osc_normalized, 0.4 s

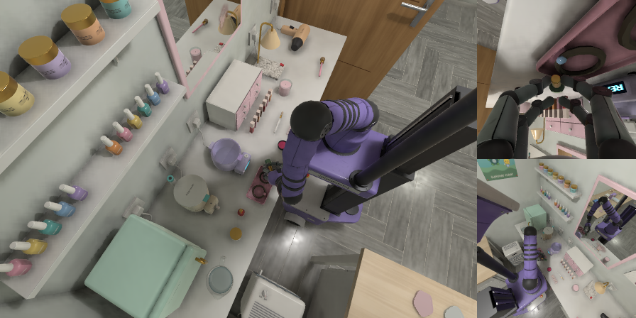R 283 208 38, 45 -55 -71, 77 64 0, 11, tips 18 -14 146, 18 13 146, -18 10 145, -18 -11 145. Camera 239 618 1004, 19 -36 -91, -90 -44 -1

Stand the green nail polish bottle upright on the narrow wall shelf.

[0.014, -0.027, 0.067, -0.041, -0.028, 0.028, 1.00, 0.000, 0.000, 0.000, 0.000, 0.000, 0.000, 0.000, 0.000, 0.000, 0.000, 0.000, 0.000]
